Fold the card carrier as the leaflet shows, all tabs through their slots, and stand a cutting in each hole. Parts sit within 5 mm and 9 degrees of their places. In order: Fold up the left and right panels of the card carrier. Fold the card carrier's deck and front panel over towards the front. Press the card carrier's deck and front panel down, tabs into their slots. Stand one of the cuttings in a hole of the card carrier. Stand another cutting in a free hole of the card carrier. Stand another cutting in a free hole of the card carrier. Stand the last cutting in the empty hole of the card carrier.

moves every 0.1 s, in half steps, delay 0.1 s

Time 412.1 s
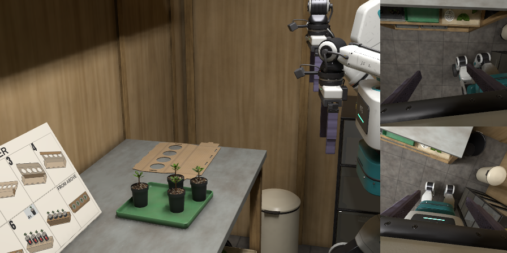C517 R604606676500600500513500599128e622574741 L593628591500600500513500599128e648579543

hold
R500496500 L500496500
R500486500e500486500 L500486500e500486500
R500472500e500472502 L500472500e500472500
R500462500e500462500 L500462500e500462500
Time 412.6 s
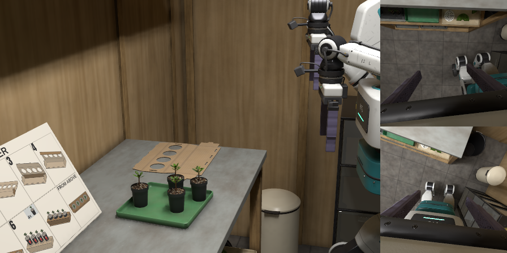C517 R604604676500600500513500599128e622573740 L593626591500600500513500599128e649578543

R500452500e502458496 L500452500e500458502
R500452500e502458496 L500452500e500456502
R500456500e500458498 L500456500e500458502
R500460500e500460500 L500460500e500458500
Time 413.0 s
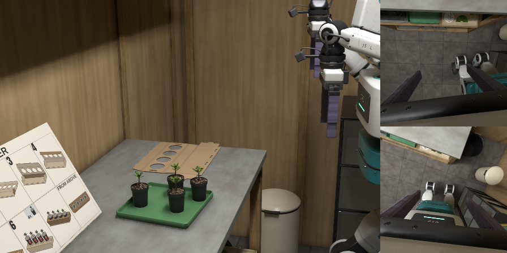C517 R604593676500600500513500599128e622564740 L594616591500600500513500599128e649569543

R500460500e500460500 L500462500e500460500
R500462500e500460500 L500462500e500460500
R500462500e500460500 L500462500e500460500
R500460500e500460500 L500460500e500460500
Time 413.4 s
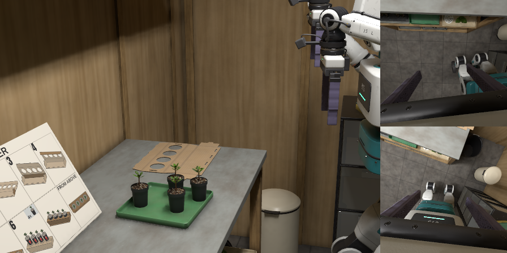C517 R604585676500600500513500599128e622554740 L593607591500600500513500599128e649560543

R500460500e500460500 L500460500e500460500
R500462500e500460502 L500462500e500462500
R500462500e500460500 L500462500e500462500
R500464500e498462502 L500464500e500462498
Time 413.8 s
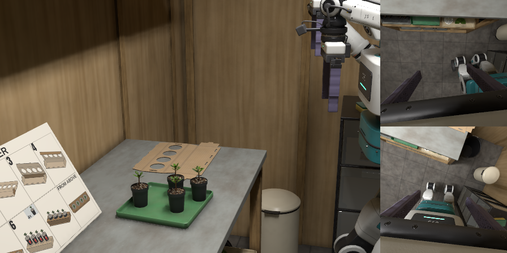C517 R604576676500600500513500599128e622545740 L593598591500600500513500599128e649551543

R500476500e496466506 L500474500e498466496
R500490500 L500490500
hold
hold
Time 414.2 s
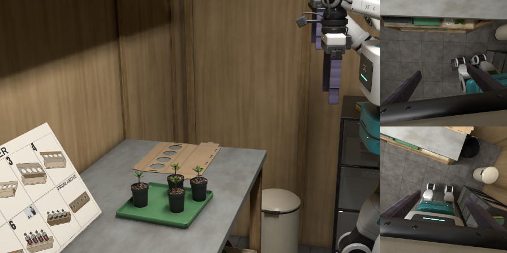C517 R604571676500600500513500599128e622539741 L594594591500600500513500599128e648544543

hold
hold
L500498500
B506500498
B518500493
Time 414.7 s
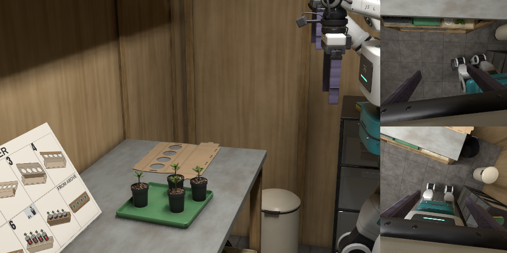C517 R604571676500600500513500599128e622539741 L593593591500600500513500599128e649544543

B533500487
B546499482
B554499480
R498500502 B557499479
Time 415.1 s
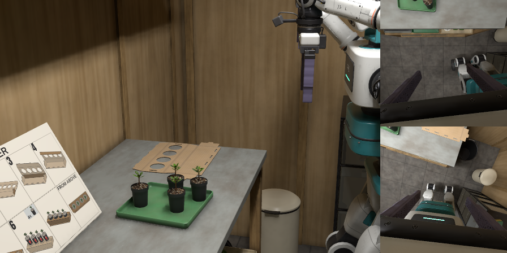C517 R589571682500600500518500598128e612539744 L574593597500600500517500598128e631545546

B556499478
B551499480
B542499484
B529499489
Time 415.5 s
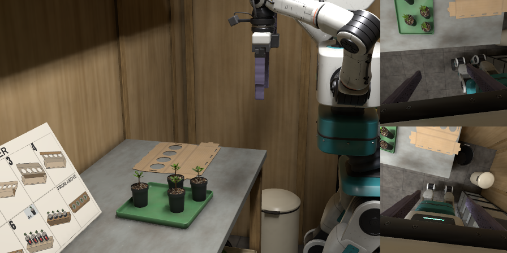C517 R566571692500600500524500597128e593539753 L546593608500600500523500597128e599544553

B514500494
hold
hold
hold
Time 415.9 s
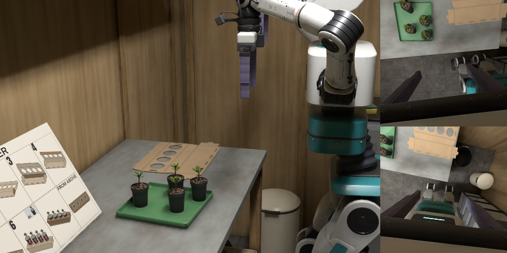C517 R561571694500600500525500597128e587539756 L540593611500600500525500597128e589544556

hold
hold
hold
hold
hold
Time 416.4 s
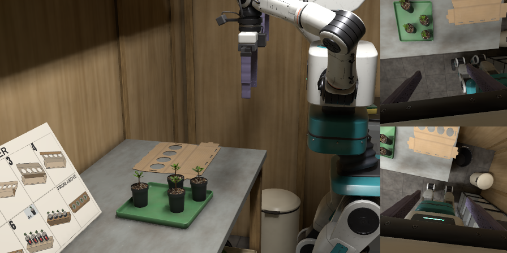C517 R562571694500600500525500597128e587539756 L541593610500600500525500597128e589544556

L498500498502498500500
L495498492504496502500
L489498485508494504500e509514487
L487498483510492505500e513518483
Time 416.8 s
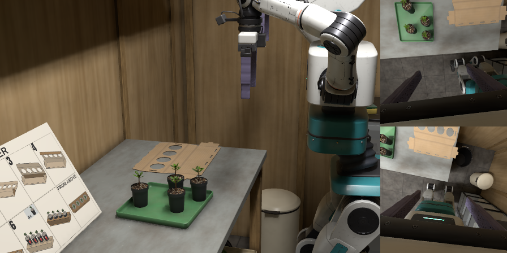C517 R561571694500600500525500597128e587539756 L540593609499600502523498597128e589546555

L483500479512490505500e513524481
L480500475516488507500e516532475
L478502473518488507500e516538473
L474504470520488507500e514544471
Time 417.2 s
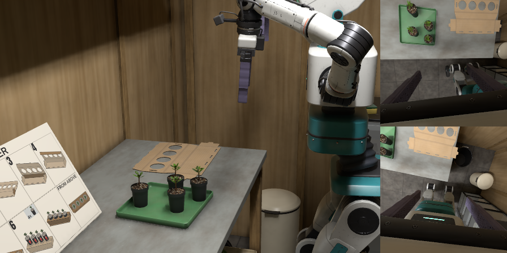C517 R561571694500600500525500597128e587539756 L535593604494599513515488598128e593551550

L470508468522486507500e510550471
L468512470522486507500e508554472
L464518472524488505500e502562474
L461522478526490506500e493570476
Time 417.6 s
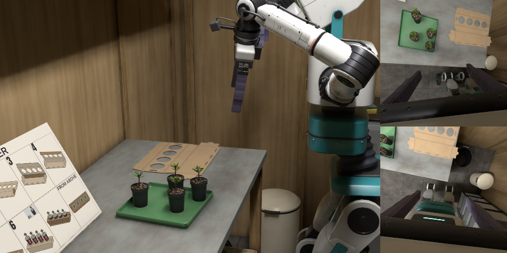C517 R561571694500600500525500597128e587539756 L528595598487595529506471596128e595563544

L457528485524492505500e485570481
L454532495524494503500
L455538507524496499500e470568492
L461546520522500493500e460566498
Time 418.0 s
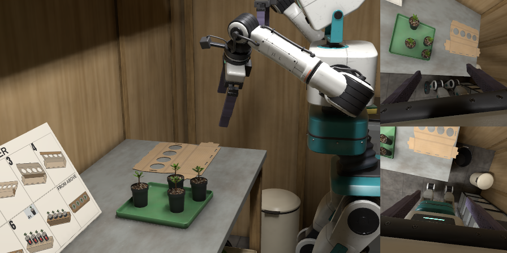C517 R561571694500600500525500597128e587539756 L519602596483586547502452588128e591579539

L462550532519504491500e449562507
L461550544515506491500e441558512
Re498498502 L462548558513510491500e437546520
L464542568509514491500e432532526
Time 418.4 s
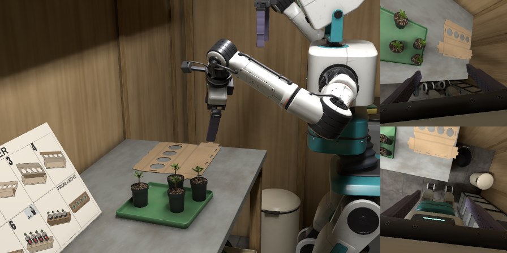C517 R561571694500600500525500597128e587539756 L510613604491580560501440580128e580593541

L463536576502514494500e426518534
L469534578498516494500e430510538
L477530577494516494500e431500542
L483528575490516493500e435488544
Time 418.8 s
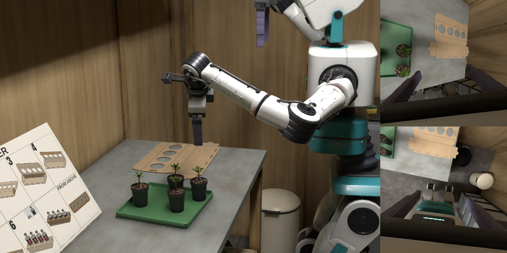C517 R561571694500600500525500597128e587539756 L503621621504579561508439579128e564598549

L486524569486516497500e439480546
L486520561482516499500e443472547
Re500502498 L487516553478514501500e451462549
L485510543478512503500e459454548
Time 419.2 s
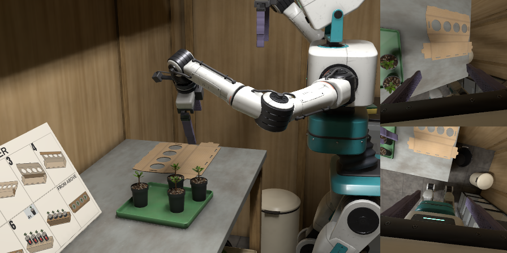C517 R561571694500600500525500597128e587539756 L500626636514586549517449584128e550594560

L486506533478510505500e465452546
L484504525476508507500e471456544
L483502517475506509500e477456541
L481498509475506509500e484454539
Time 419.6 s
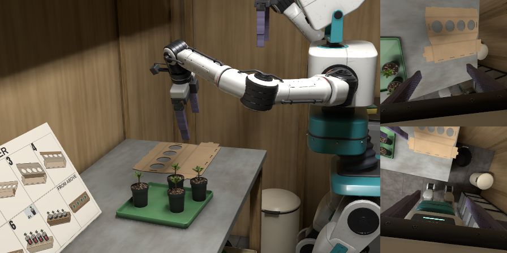C517 R562571694500600500525500597128e587539755 L497627643513594531525466591128e542584571

L482494503477504509500e490452535
L482492499479502511500e494458530
L484490497481500509500e496464526
L486490495486500507500e497472522
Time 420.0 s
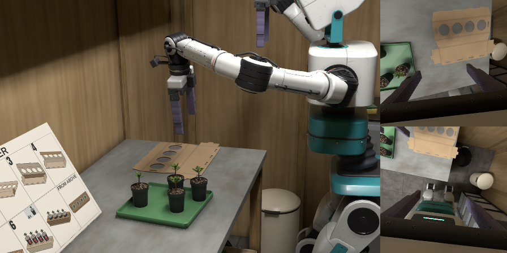C517 R561571694500600500525500597128e587539756 L493626644507599515529484594128e540574579

L486490495488500507500e501472518
L490492495490500505500
L494494498494500504500
L496498498
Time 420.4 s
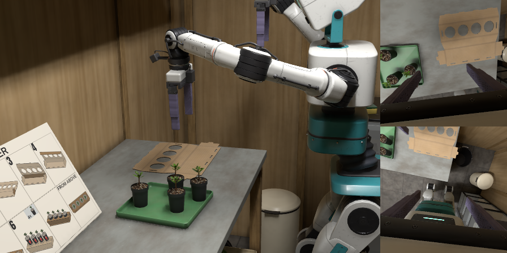C517 R561571694500600500525500597128e587539756 L491624643502600506530494595128e540568584

L498498498
hold
hold
hold
R490520505500500500460e505500512 L500506500498500500460
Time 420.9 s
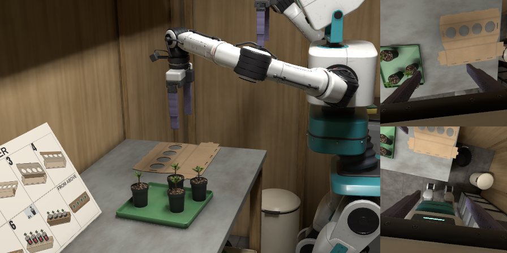C517 R561571694500600500525500597128e587539756 L490624643502600505529494595128e539568584

R477544513500500500460e511502525 L502514500498500500460
R462568524498502500460e512508535 L502524500500500500460
R452584531e499524542 L500530500500500500460
R448592535498502502460e483540543 L500536500500500500460
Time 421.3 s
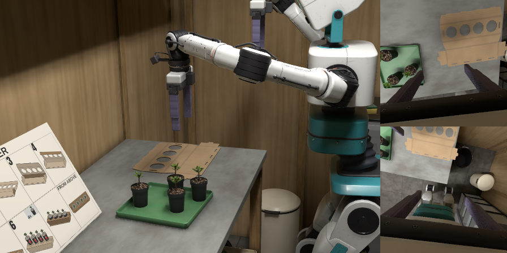C517 R557580697500600500526500597113e589540760 L491627643502600505529495595104e539569584

R446598535498502502465e479550541 L500540500500500500468
R444602531498502502500e478552533 L498546500
R446602527498502502500e478552529 L498548500
R446600525498502502500e479550523 L498550500
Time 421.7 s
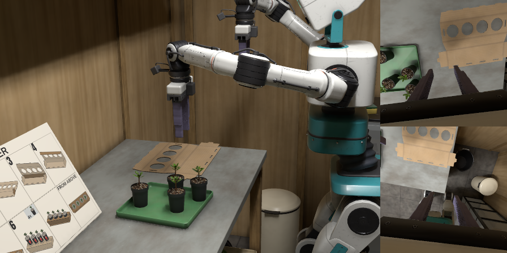C517 R545602705500600498527502596056e584550769 L490635643501600504529495595056e539572583

R447598523498502500500e477552517 L498550500
R447598523498502502500e475560514 L500552500
R444600527498502502500 L502550502
R444602531498502502500 L500546502
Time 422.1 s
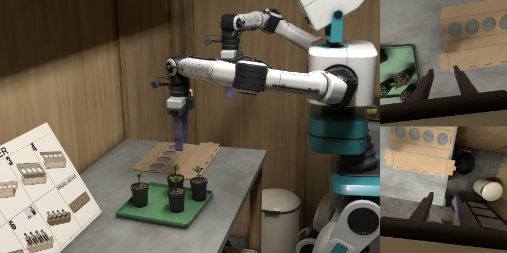C517 R533625710499600496529504596056e579563773 L490647643502600504529495595056e538577582

R446600531498502502500 L500542500
R450598531 L500534498e498508500
R454594529 L500528498
R465574522 L498520500
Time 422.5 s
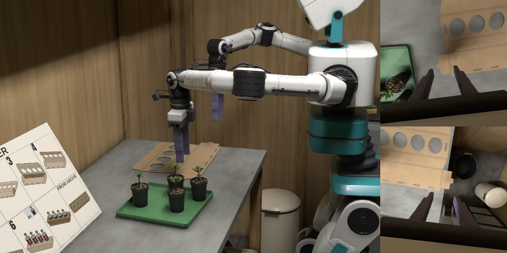C517 R522647718500600495530505595056e575576774 L490656643502600504529495595056e537580582

R475550512 L500516498
R486524505 L500508498
hold
L500500500
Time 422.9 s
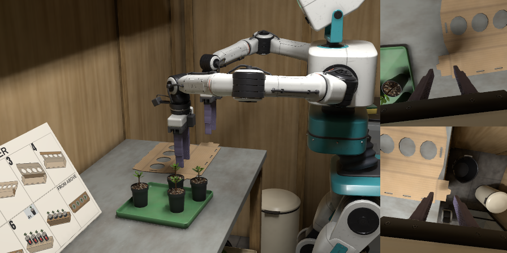C517 R516660721499600495530505595056e573582773 L490660642502600504529495595056e537581582

hold
hold
hold
R498516500498500500500 L502520500
R496536500498500502500 L502540502
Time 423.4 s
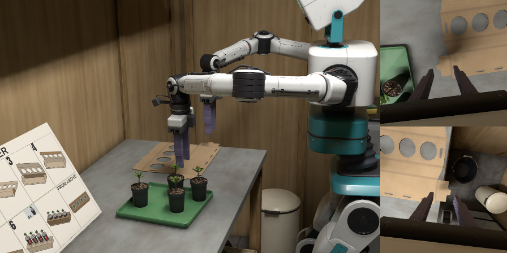C517 R516660721499600495530505595056e573582774 L490660642502600505529495595056e537581582

R496548500498500502500 L502550500
R496546498e498520500 L502550500502502500500
R496536498498500500500e498512498 L502538500
R498524498498500500500 L500524502
